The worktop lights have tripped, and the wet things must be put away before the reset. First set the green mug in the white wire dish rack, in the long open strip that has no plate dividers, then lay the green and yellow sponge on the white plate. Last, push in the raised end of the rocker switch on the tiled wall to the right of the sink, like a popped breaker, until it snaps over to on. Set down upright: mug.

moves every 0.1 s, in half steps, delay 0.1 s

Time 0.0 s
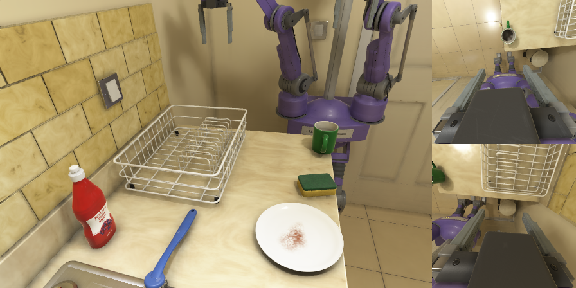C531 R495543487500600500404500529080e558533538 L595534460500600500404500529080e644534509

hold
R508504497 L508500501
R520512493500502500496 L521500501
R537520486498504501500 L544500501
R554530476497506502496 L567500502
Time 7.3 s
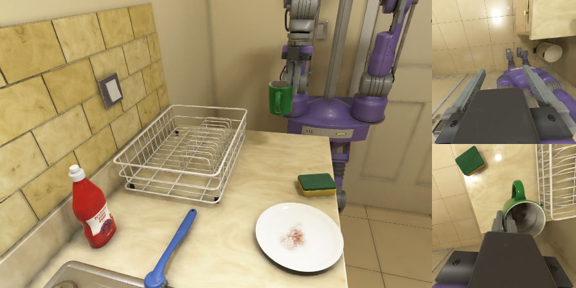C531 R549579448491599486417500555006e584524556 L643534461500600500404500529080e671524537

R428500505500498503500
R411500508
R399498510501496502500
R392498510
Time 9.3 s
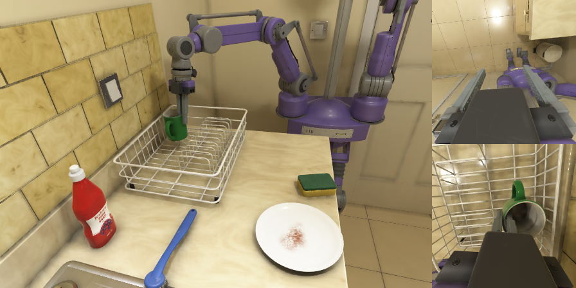C531 R460605456491598485412500547006e548542529 L642534461500600500404500529080e671524537

R501532502
R501524502
R500520500500500500500
R500512500
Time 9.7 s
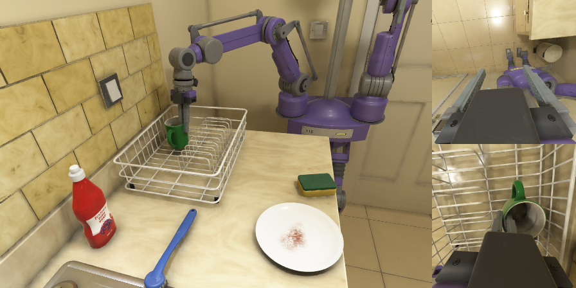C531 R461611456492598485412500547006e548542529 L643534461500600500404500529080e671524537

hold
hold
R500502500499500498522
hold
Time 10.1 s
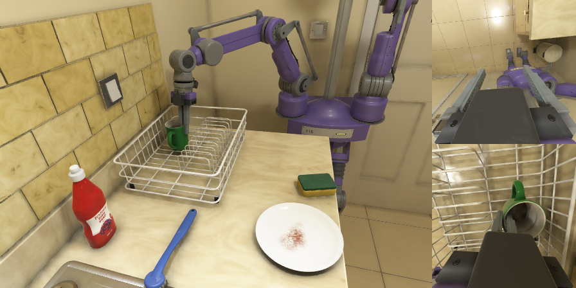C531 R461612456492598485412500547006e548542529 L643534461500600500404500529080e671524537

hold
R500500500
hold
hold
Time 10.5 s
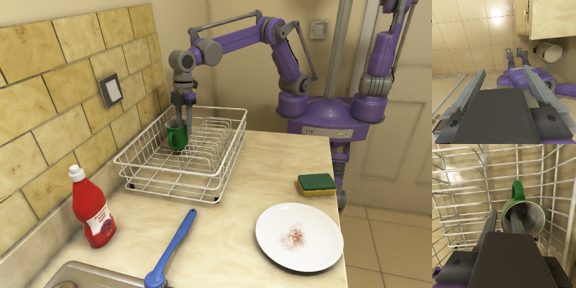C531 R461612456492598484412500547028e548542529 L643534461500600500404500529080e671524537

hold
hold
R500486500
R500470500
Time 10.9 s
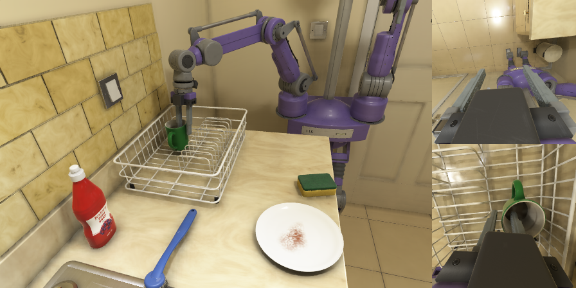C531 R461611456492598484412500547028e548542529 L642534461500600500404500529080e671524537

R500448500
R505432496500502500503
R528430484497508502500
R554442468492516506506
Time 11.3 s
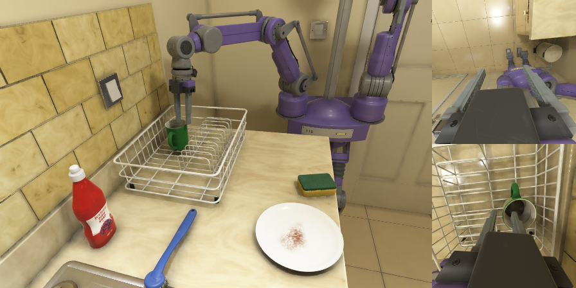C531 R463598455491598484413500549031e550541529 L642534461500600500404500529080e671524537

R574462455489522509500
R587482448489526509505
R590494446489526509500
R590500446487526510505
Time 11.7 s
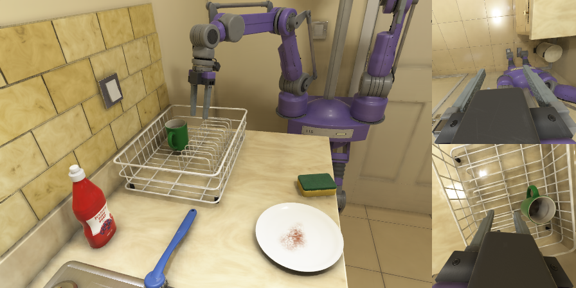C531 R481593444481596479423499564041e563533534 L643534461500600500404500529080e671524537

R590502446487526510500
R590504446489526511505
R588506447489526511500
R589510449490526510505
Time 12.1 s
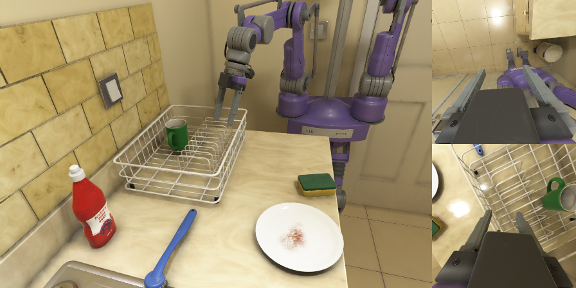C531 R500593432468592475437500578051e573530537 L643534461500600500404500529080e671524537

R589514449491528512500
R588516450491528512505
R588518450491526512500
R586522451493526513505
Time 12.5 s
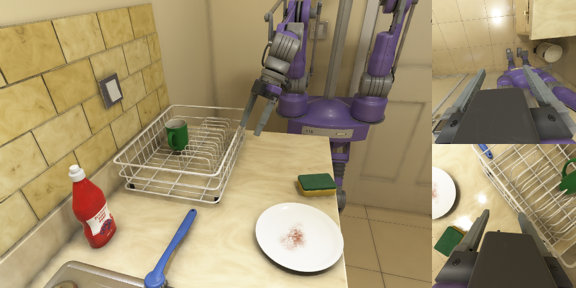C531 R519597421455586477454500589061e578530534 L643534461500600500404500529080e671524537

R586524451494526512500
R586528451495526514505
R585532452495526514500
R586534454495524514504
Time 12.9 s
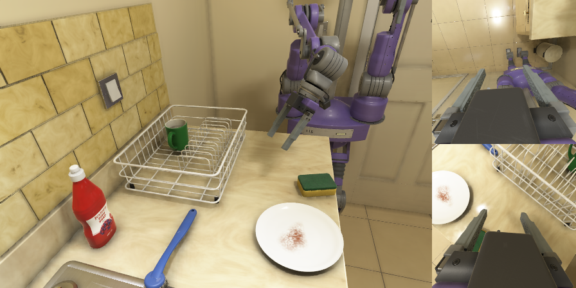C531 R538603411442580484473500596071e582535523 L643534461500600500404500529080e671524537

R584534455497524512500
R583536457497524512503
R573534461499522511500
R561530468500518510500
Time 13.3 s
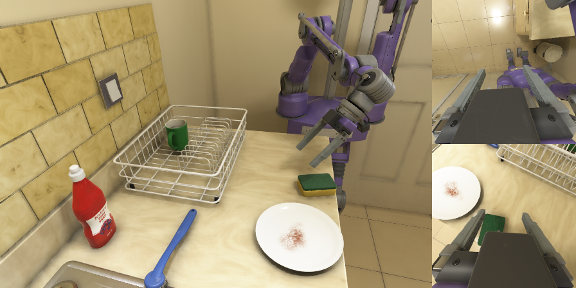C531 R556610401433574493490500600078e589546508 L643534461500600500404500529080e671524537

R544522476500514507500
R529514485499510506500
R515508493
hold
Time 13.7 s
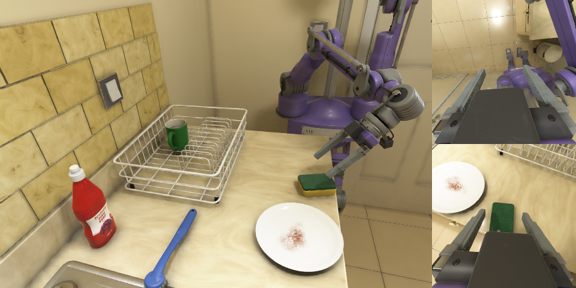C531 R563614398429571499498500600078e593554501 L643534461500600500404500529080e671524537

hold
hold
R497510500
R497524500
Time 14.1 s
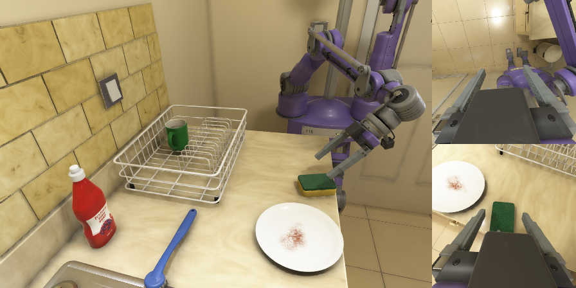C531 R563614398429571498498500600078e593554500 L643534461500600500404500529080e671524537

R498542501
R498552501
R498552501
R500548500
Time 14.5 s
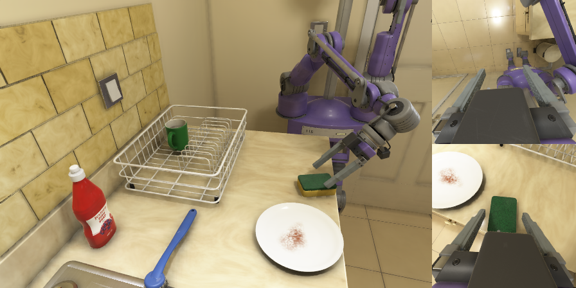C531 R562625398429571498498500600078e593556499 L643534461500600500404500529080e671524537

R500538500
R500526500
R500512500
R500504500
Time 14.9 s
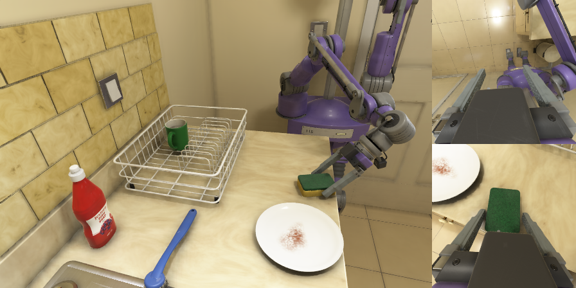C531 R562631398429571498498500600078e593557498 L643534461500600500404500529080e671524537

R500500500500500500470
hold
hold
hold
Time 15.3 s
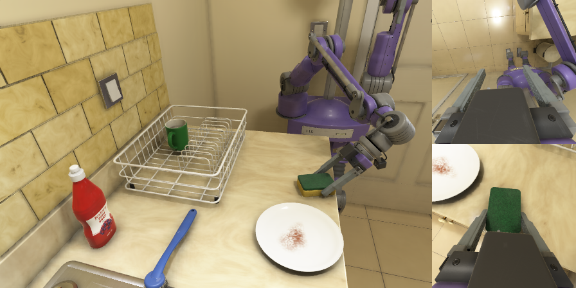C531 R562630398429571498498500600053e593557497 L643534461500600500404500529080e671524537

hold
R500502500
hold
R500502500500500500497
